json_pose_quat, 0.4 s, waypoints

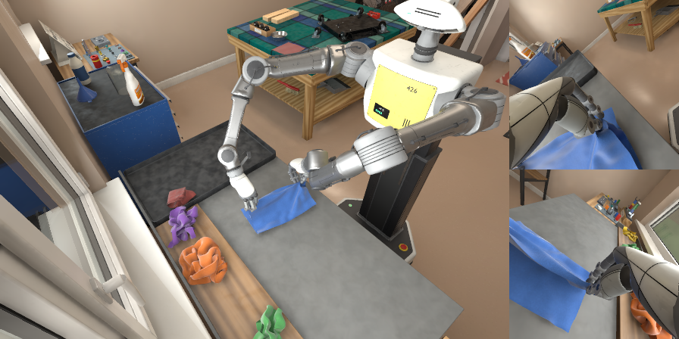R 658 -198 99, 0 0 -100, 8 100 0, 2, tips 18 45 135, 26 61 137, 6 66 135, -11 55 132. L 411 -173 99, 0 0 -100, 8 100 0, 0, tips 16 -38 134, 27 -52 135, 6 -53 137, -12 -52 131. Base. Camera 1027 448 1061, -37 -59 -72, -81 59 -7
{"right": {"position": [0.658, -0.198, 0.099], "rotation": [0.001, -0.040, -0.999, -0.002], "gripper": 0.002, "thumb": [0.018, 0.045, 0.135], "index": [0.026, 0.061, 0.137], "middle": [0.006, 0.066, 0.135], "ring": [-0.011, 0.055, 0.132]}, "left": {"position": [0.411, -0.173, 0.099], "rotation": [0.002, 0.039, 0.999, 0.001], "gripper": 0.000, "thumb": [0.016, -0.038, 0.134], "index": [0.027, -0.052, 0.135], "middle": [0.006, -0.053, 0.137], "ring": [-0.012, -0.052, 0.131]}, "base": [0.000, 0.000, 0.000]}

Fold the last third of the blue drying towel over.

{"right": {"position": [0.662, -0.177, 0.125], "rotation": [0.003, -0.040, -0.999, -0.001], "gripper": 0.000, "thumb": [0.021, 0.070, 0.124], "index": [0.022, 0.045, 0.131], "middle": [0.006, 0.059, 0.132]}, "left": {"position": [0.413, -0.152, 0.126], "rotation": [0.001, 0.039, 0.999, -0.003], "thumb": [0.018, -0.058, 0.127], "index": [0.021, -0.040, 0.130], "middle": [0.006, -0.045, 0.132]}}
